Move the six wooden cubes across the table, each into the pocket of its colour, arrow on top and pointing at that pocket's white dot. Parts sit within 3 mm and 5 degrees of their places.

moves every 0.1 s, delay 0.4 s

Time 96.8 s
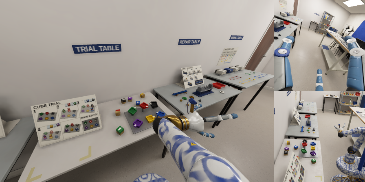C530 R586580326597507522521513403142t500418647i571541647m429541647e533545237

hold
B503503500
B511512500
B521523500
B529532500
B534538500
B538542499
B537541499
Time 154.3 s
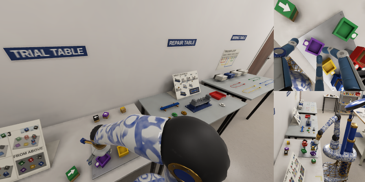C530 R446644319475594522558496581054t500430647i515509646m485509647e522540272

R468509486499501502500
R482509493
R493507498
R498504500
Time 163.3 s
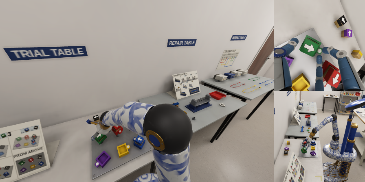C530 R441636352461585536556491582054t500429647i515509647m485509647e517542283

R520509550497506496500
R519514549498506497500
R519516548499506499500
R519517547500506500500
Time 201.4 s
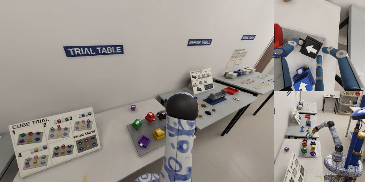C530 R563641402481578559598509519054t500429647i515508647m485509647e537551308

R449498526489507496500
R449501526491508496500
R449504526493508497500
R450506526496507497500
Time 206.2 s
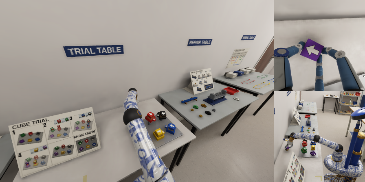C530 R494656439506592538599500484036t500449647i512506646m489506646e495589334

R500498497499499500500
hold
R500500500
R501497499
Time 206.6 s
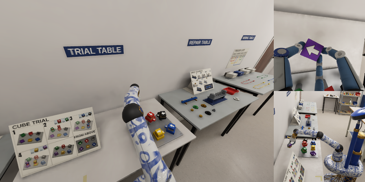C530 R497643430503593537600498497036t500449647i512506646m489506646e496576326

R502488494500499499500
R503478487500496499500
R506470476499491498500
R510468465498487497500
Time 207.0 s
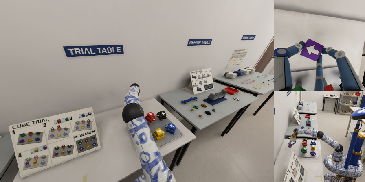C530 R497643429503593537600498498036t500449647i512506646m489506646e496575326

R512472456497485497500
R513479451497484498500
R513485448497483498500
R513489447497483499500
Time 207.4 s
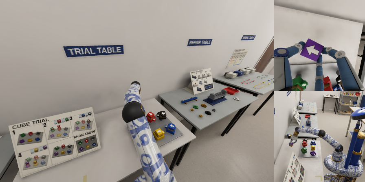C530 R498635424502593537600496505036t500449647i512506646m489506646e498568320

R514493447497484500500
R514497447497484501500
R513500447498483501500
R513503447498483502500
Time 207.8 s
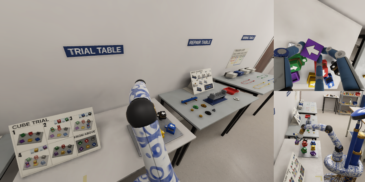C530 R504625403497594535596493529036t500449647i512506646m489506646e506552302

R513510447498483503500
R512517450498483504500
R511527456499483504500
R509535464499483505500e517501490
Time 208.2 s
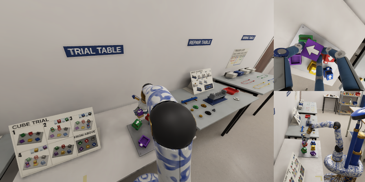C530 R510624381488594531586494551036t500449647i512506646m489506646e522542284

R505536476499487505500
R503532487499491503500
R501524495500495501500
R501516499500498501500
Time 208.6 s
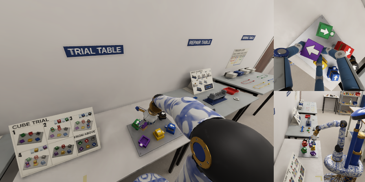C530 R515631360476593526570498571036t500449647i512506646m489506646e537540270

R501509500
R501505500
hold
R500500500
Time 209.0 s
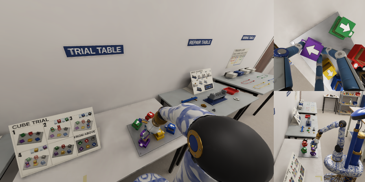C530 R516645353467592522559501581036t500449647i512506646m489506646e535540273

hold
hold
R501506501500499500500
R501512502500498500500
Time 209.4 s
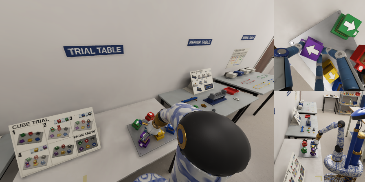C530 R516648353467592522558502581036t500449647i512506646m489506646e532540275

R501512502
R501507500
R500506499
R499506499
R500506500
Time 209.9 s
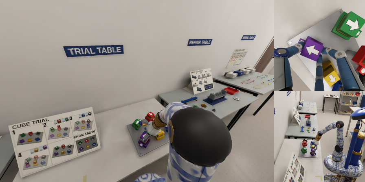C530 R516651353466592521557502582036t500449647i512506646m489506646e529540278

R501506500
R501505500
hold
R500501500
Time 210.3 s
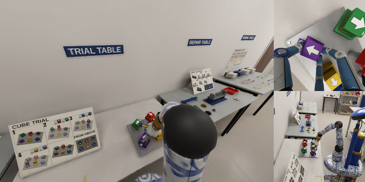C530 R516654353466592521557502582036t500449647i512506646m489506646e526541281

hold
hold
Rt500488500i504502500m496502500
Rt500480498i507504500m493504500
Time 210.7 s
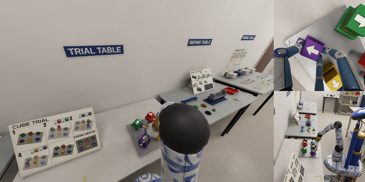C530 R516655353466592521557502582036t500449647i512506646m489506646e524542283

Rt500477496i508505499m492505499
Rt500488499i503502500m496502500
Rt500497501i499500501m501500501
Rt500503502i497499501
Ri497499501m503499501
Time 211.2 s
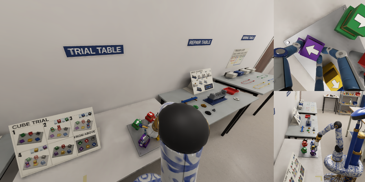C530 R516656353466592521557502582047t500438646i515507646m486508645e524542284

Rt500502501
hold
hold
R501489501t500519502i514508501m485508501
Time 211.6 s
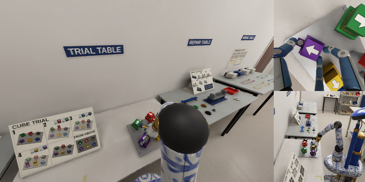C530 R516656353466592521557502582058t500427646i517509646m483510646e524542284

R502476501t500523500i526515500m474515500
R502465501501500497500t500513499i528517499m472516499
R501459501502501493500t500496499i524514499m476514499
R501457502504502490500t500486499i519511499m481511499
R501456502506502487500t500483500i517510500m483510500
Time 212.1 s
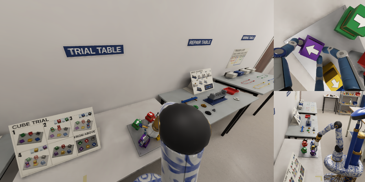C530 R517654353466592521557502582056t500434647i518510647m482511647e525541282

R499456501506503485500t500485500i516509500m484509500
R497458499506503486500t500484500i516509500m484509500
R495467498504502491500t500491500i511506499
R494477497t500494500
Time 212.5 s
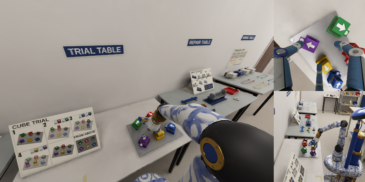C530 R518638354475594525558494581099t500441647i549529647m451529647e541540267

R495488499500500498500t500496500
R498496500t500498500
hold
hold
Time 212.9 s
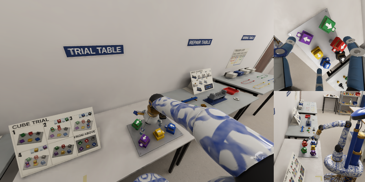C530 R518620354493594534558476578142t500421647i569540647m431540647e546541258

hold
hold
hold
hold
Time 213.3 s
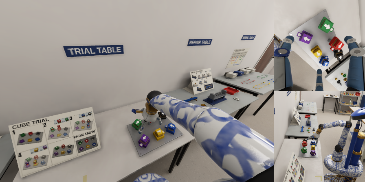C530 R516617353495594534558475578142t500418647i571541646m429541647e546541257

hold
hold
hold
hold
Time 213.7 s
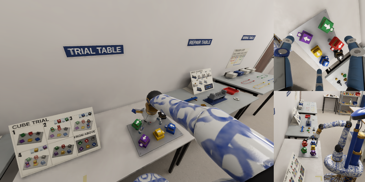C530 R516617353495594534558475578142t500418647i571541646m429541647e546541257

hold
hold
hold
hold
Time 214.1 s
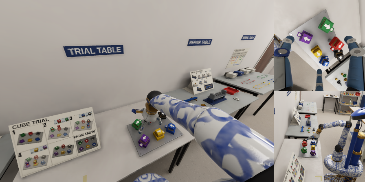C530 R516617353495594534558475578142t500418647i571541646m429541647e546541257

done
